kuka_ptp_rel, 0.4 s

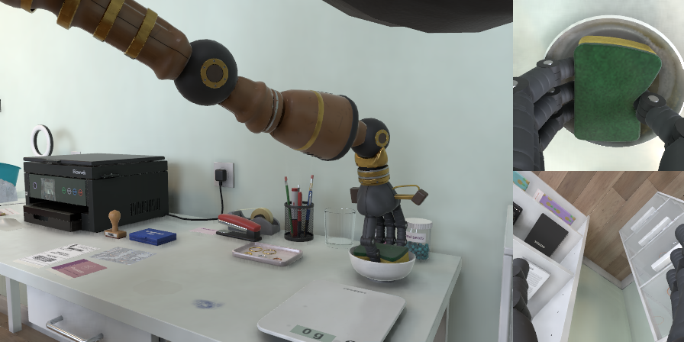R joints 53 0 61 0 -114 -90, 699 -237 245, 0 0 -100, 0 100 0, 126, tips 0 -75 145, 23 74 147, 0 74 147, -23 74 147. L joints 55 14 22 8 -66 22, 736 414 55, 19 5 -98, -80 -57 -18, 42, tips 0 36 145, 23 -23 148, 0 -23 147, -23 -23 147. Torso joints 797. Camera 320 -303 298, 21 97 -10, 98 -21 0

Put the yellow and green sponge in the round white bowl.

R: PTP_REL {A1 -0.04, A2 -0.01, A3 0.12, A4 -0.01, A5 -0.06, A6 0.00}
L: PTP_REL {A1 -3.00, A2 0.05, A3 5.61, A4 0.43, A5 -2.63, A6 0.67}
L: GRIP(41.2)
L: SET_thumb({thumb_x 0.0, thumb_y 6.1, thumb_z 0.2})
L: SET_index({index_x 0.0, index_y -9.3, index_z 0.5})
L: SET_middle({middle_x 0.0, middle_y -10.0, middle_z 1.8})
L: SET_ring({ring_x 0.0, ring_y -8.8, ring_z 0.6})
